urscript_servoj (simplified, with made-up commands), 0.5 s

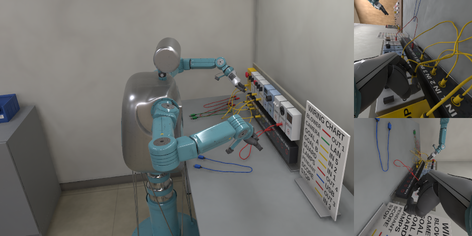R joints 83 99 -70 125 121 -44 -90, 438 -340 227, 67 1 -74, -1 100 0, 12, tips 18 28 107, 18 66 108, 6 44 74. L joints 86 76 -78 95 120 -45 -100, 568 357 182, 67 0 -74, 0 100 0, 3, tips 18 -33 107, 18 -57 108, 6 -45 62. Torso joints 275. Base. Camera 76 -1429 921, 3 90 -44, 99 -8 -9
right: servoj([1.4431, 1.7305, -1.2172, 2.1770, 2.1199, -0.7642, -1.5748])
right: rq_move(223)
right: set_thumb([0.018, 0.028, 0.107])
right: set_index([0.018, 0.066, 0.108])
right: set_middle([0.006, 0.044, 0.074])
left: servoj([1.5067, 1.3210, -1.3630, 1.6617, 2.0993, -0.7865, -1.7367])
left: rq_move(248)
left: set_thumb([0.018, -0.033, 0.107])
left: set_index([0.018, -0.057, 0.108])
left: set_middle([0.006, -0.045, 0.062])
set_torso([0.275])
set_base([0.000, 0.000, 0.0000])

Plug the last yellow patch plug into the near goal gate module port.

right: set_thumb([0.017, 0.027, 0.108])
left: servoj([1.5156, 1.2518, -1.3455, 1.5517, 2.1440, -0.8884, -1.8025])
left: rq_move(255)
left: set_thumb([0.018, -0.041, 0.103])
left: set_index([0.020, -0.050, 0.104])
left: set_middle([0.006, -0.044, 0.063])
